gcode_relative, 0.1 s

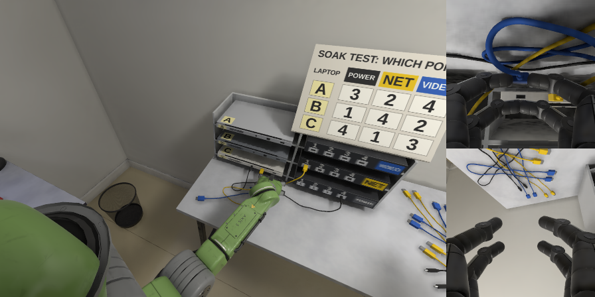R 497 -519 1110, 70 -26 -66, 34 94 0, 45, tips 18 -30 146, 18 31 146, -18 31 146, -18 -31 147. L 682 68 837, 79 0 -62, 0 100 0, 14, tips 19 14 131, 18 -16 130, -18 -5 130, -18 5 130. Base. Head 25 41. Camera 109 34 1504, 68 32 -66, 42 -91 0

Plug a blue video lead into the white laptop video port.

T1 G91 G1 X0.0 Y0.0 Z0.0 A0.0 B0.0 C0.0 S44.7
T2 G91 G1 X1.4 Y-0.1 Z0.3 A-0.1 B-0.3 C0.0 S0.2
